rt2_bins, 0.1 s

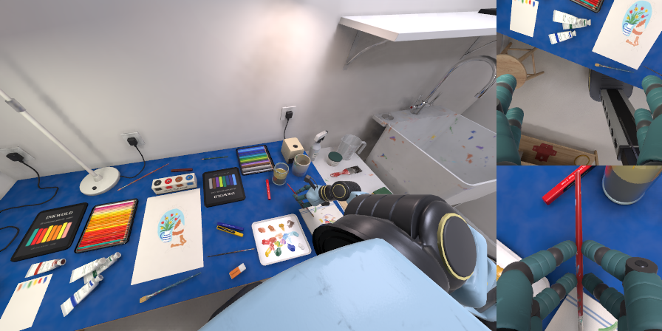R 303 -446 82, 55 15 -82, 26 -97 0, 3, tips 19 -10 131, 19 9 131, -19 10 131, -19 -10 131. L 466 327 524, 0 0 -100, 0 -100 0, 112, tips 19 66 131, 19 -66 131, -19 -66 131, -19 66 131. Base. Head -34 49. Camera 116 -44 731, 54 -37 -75, -56 -83 0

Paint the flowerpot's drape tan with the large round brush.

0 129 128 126 128 128 128 254 128 128 128 128 128 128 128 128 128 128 128 128 128 128 128 128 128 128 0 128 128 128 128 128 128 128 128 128 128 128 128 128 128 128 128 128
